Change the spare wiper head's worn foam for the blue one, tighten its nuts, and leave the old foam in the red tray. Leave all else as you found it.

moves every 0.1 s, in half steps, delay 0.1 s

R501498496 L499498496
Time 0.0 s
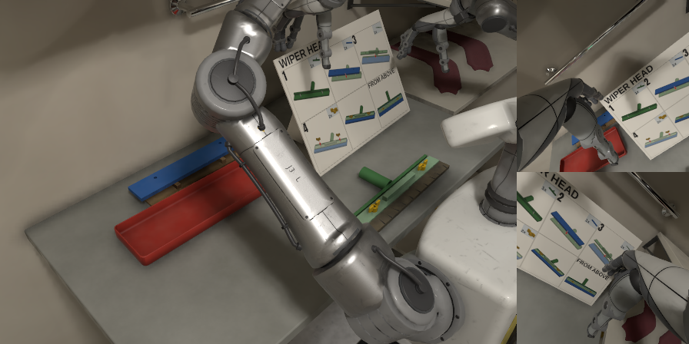C540 R603642528500600500433500574104t509490633i525612635m507613635r489613631e695639500 L525614483500600500567500426104t509510633i525388635m506387635r489387631e488591401

hold
Lr500511501
L501498498r499545493
Li501500500r499563468
Lr500552443
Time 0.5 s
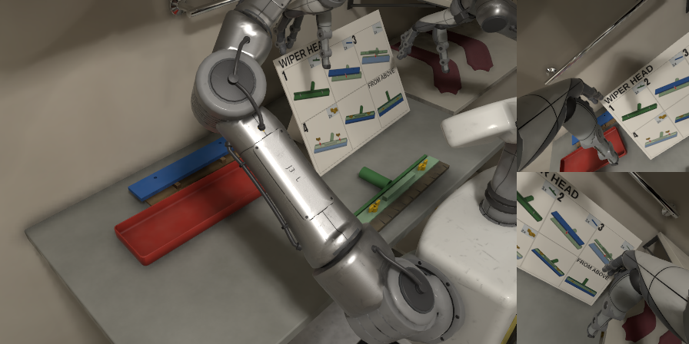C540 R603642528500600500433500574104t509490633i525612635m507613635r489613631e695639500 L525613483500600500567500426104t509510633i525388635m506387635r488419629e489591401

Lr500523450
Lr501504474
Lr501500492
Lr501500498
hold
Rr500489501
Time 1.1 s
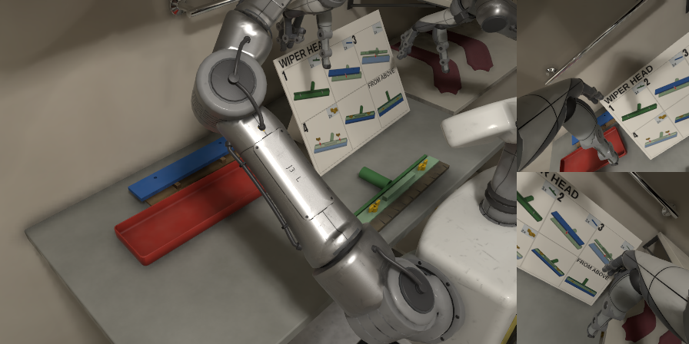C540 R603642528500600500433500574104t509490633i525612635m507613635r489613631e695639500 L525613483500600500567500426104t509510633i526388635m506387635r489457571e489591401

Rr499455493
Ri501500500r499437468
Rr500448443
Rr500477450
R499498497r501496474
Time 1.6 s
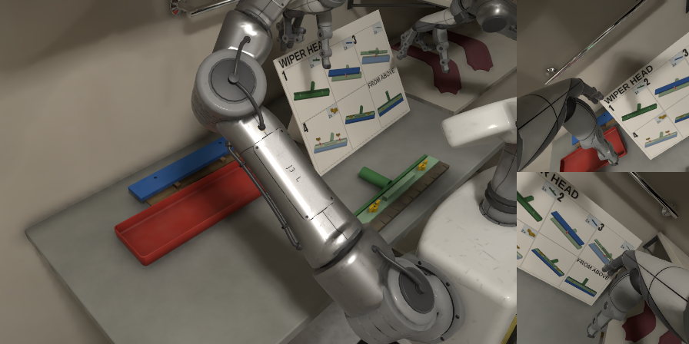C540 R603642528500600500433500574104t509490633i526612635m507613635r488543579e695639500 L525613483500600500567500426104t509510633i526388635m506387635r489457571e489591401

Rr501500492
Rt500502501i500499500r501500498 Lt500498501i500501500
R499498496500498500500t501506501i500496501m500496500 Lt501494501i500504501m500504500
R494496494500494500500t501509501i500493500m500493500 Lt501491501i500507501m500507500
R488494492500490500500t502510500i500491500m500490500 Lt502490500i500510500m500510500
